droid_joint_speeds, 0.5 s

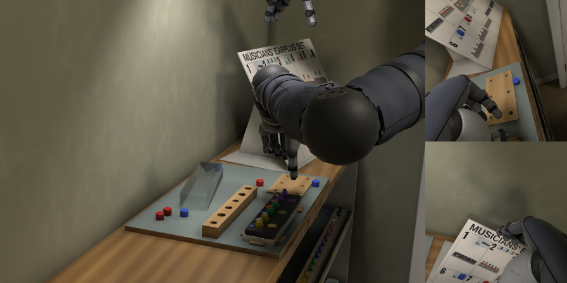R joints 106 9 -75 86 -112 99 -107, 550 47 344, 0 0 -100, 100 0 0, 96, tips 15 -12 123, 21 106 124, 4 106 125, -13 107 122, -28 104 102. L joints 16 76 -26 126 -87 53 165, 388 234 75, -10 -14 -98, -60 80 -5, 5, tips 15 -32 124, 16 -61 126, 6 -44 74, -10 -40 66, -21 -39 60. Torso joints 664. Camera -274 1198 446, 65 -71 -27, -74 -68 3

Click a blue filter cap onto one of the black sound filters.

[0.00, 0.00, 0.00, 0.00, 0.00, 0.00, 0.00, 0.00, 0.000, 0.000, 0.000, 0.000, 0.000, 0.000, 0.000, 0.000, 0.000, 0.000, 0.000, 0.000, 0.000, 0.000, 0.000, 0.36, -0.50, -0.24, 0.09, -0.49, 0.36, 0.20, 0.90, 0.000, 0.007, 0.000, -0.001, -0.004, 0.000, 0.000, 0.000, 0.000, 0.000, 0.000, 0.000, 0.000, 0.000, 0.000, 0.000]
